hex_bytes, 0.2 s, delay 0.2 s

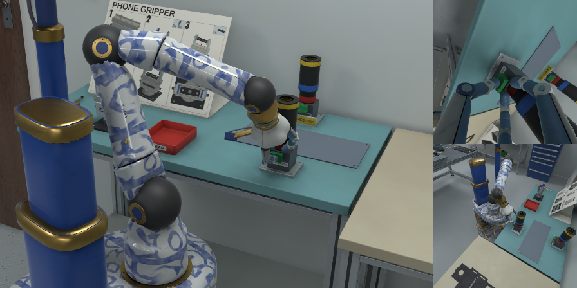R 159 699 1353, 25 79 55, 34 -61 72, 23, tips 0 -19 147, 17 9 146, -17 10 147. Base. Camera 1619, 1 45 89, 100 -2 0

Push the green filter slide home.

807820815800800800D73800800800800800800800800800800800800
